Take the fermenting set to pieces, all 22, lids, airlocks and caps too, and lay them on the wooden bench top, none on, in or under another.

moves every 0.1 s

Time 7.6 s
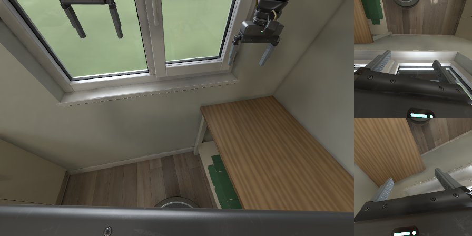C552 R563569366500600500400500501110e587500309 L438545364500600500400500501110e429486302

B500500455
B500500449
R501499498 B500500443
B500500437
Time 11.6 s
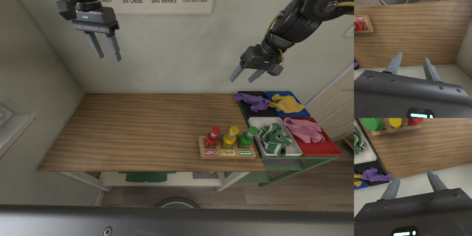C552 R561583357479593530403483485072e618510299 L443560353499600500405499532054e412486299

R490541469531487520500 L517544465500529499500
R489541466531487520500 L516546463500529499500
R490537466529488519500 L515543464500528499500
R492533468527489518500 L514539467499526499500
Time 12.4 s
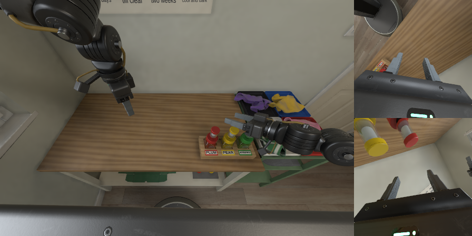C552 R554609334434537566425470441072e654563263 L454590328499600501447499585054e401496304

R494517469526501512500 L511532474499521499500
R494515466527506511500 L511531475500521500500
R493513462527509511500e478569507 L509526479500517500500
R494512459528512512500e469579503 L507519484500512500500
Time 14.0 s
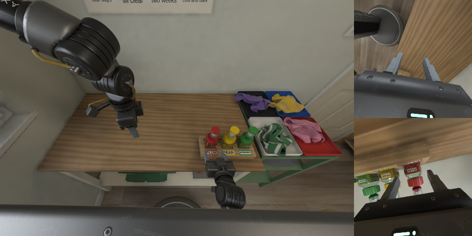C552 R543654316499542591400499499072e595645230 L460605316500600500478500598054e408503312

R501502500498501499500e493502497
hold
R499500500500500500500
hold
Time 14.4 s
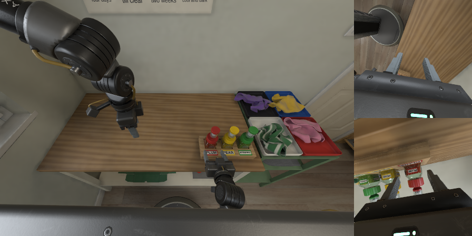C552 R543655316500544590400500500072e593645229 L460606316500600500478500598054e408503312

hold
R501501505
R501503511e499500503
R501506520e497501502
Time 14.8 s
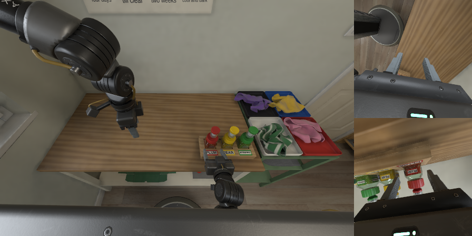C552 R543656319500544590400500500072e593645230 L460606316500600500478500598054e408503312

R501508526e495502502
R501509527e496501505
R501508525e496501506
R501506518e498500507
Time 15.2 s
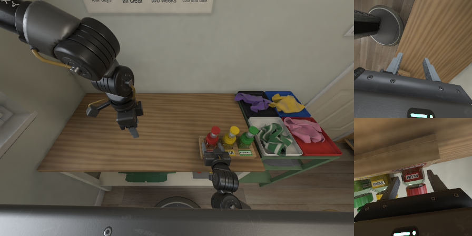C552 R543659329500544590400500500072e592646232 L460605316500600500478500598054e408503311

R501504512500500500500e501500507
R500502505e502499505
hold
hold
R500500500500500500473
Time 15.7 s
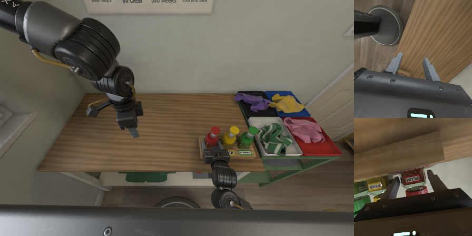C552 R544660331500544590400500500072e592646234 L460606316500600500478500598054e408503312

hold
hold
hold
R500499500
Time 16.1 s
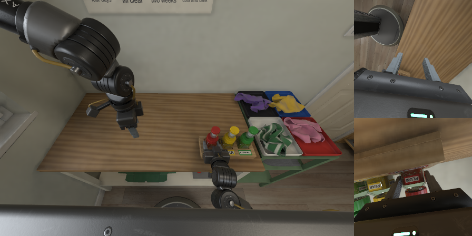C552 R544660331500544590400500500058e592646234 L460606316500600500478500598054e408503312

R500497500
R500494500
R500488500
R500484499
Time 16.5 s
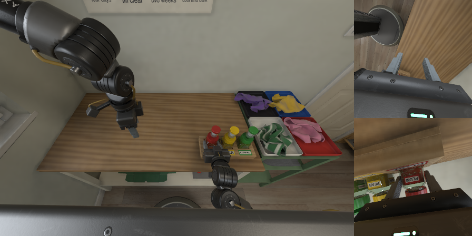C552 R543658331500544590400500500058e591646234 L460606316500600500478500598054e408503311

R500481499
R500481500
R499485500
R499490500e491502496
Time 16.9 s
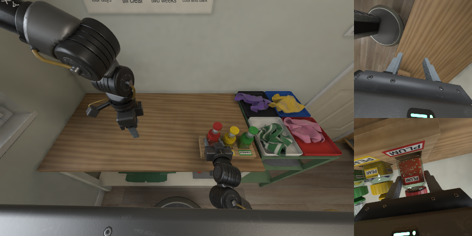C552 R544651331500544590400500500058e586647234 L460606316500600500478500598054e408503311

Re494501495
hold
hold
R496496500e490503497
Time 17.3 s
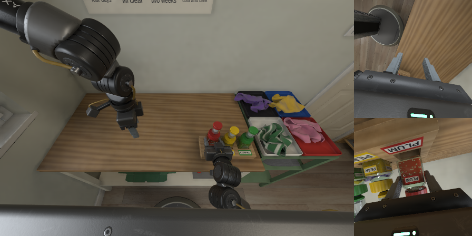C552 R543650331500544590400500500058e585648232 L460606316500600500478500598054e408503312

R490492500501499500500e480504494
R478488499501495500500e475505493
R466487498501489500500e484502500
R455490497501480500500
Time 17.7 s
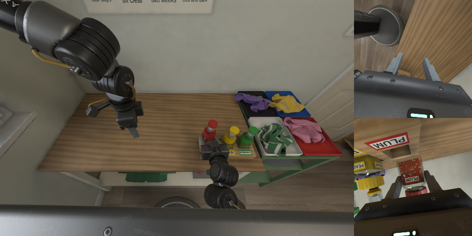C552 R535646331494544590400500493058e577649231 L460606316500600500478500598054e408503311

R448493497501472501500
R444497495500467501500
R444499493500465500500
R445501491500464499500 L504500501
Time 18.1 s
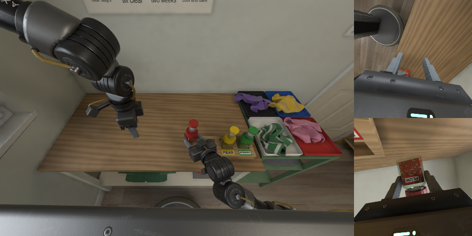C552 R516644330462543582409500459058e597643249 L460605316500600500478500598054e408503312

R445502489500463499500 L508499503
R447502489499464499500 L516499506
R449502488498464499500e503456575 L523499509
R452501489498465499500e489463565 L526501509
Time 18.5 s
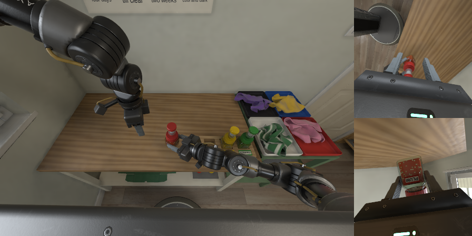C552 R490645325425543550445501416058e607626281 L466605318500600500478500598054e414503313

R457501490499468500500e480471553 L524505508
R466500492499476500500 L519510506
R479500495499484499500 L512513504
R490499497500492500500 L507512502
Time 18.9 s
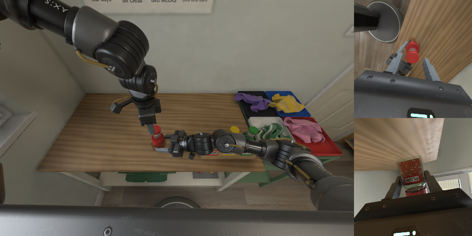C552 R477645322413544522475500403058e600617297 L474608321499600500478500598054e422506317

L505508501
hold
R501499500500500500500 L501501500
hold
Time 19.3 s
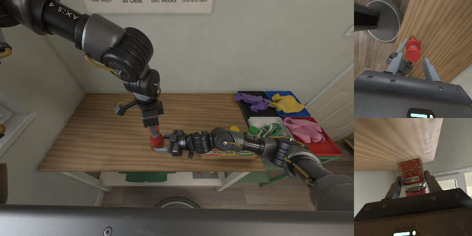C552 R475645322412544519480500402058e599616298 L475611322500600500478500598054e423508318

hold
hold
L500502500
L500506499
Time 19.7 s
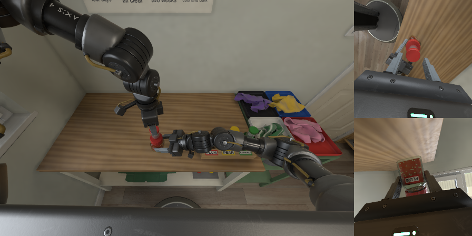C552 R475645322412544518480500402058e599616298 L475611322500600500478500598054e423508318

L500512500
L500515500499501499500
L500514500e502508505
L499510500e502504503
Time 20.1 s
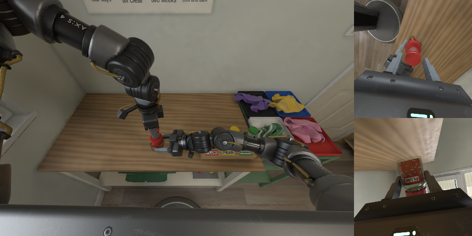C552 R475645322412544518480500402058e599616298 L475616322500600499479501598054e424512320

Le502502501
hold
hold
L500500500500500500476
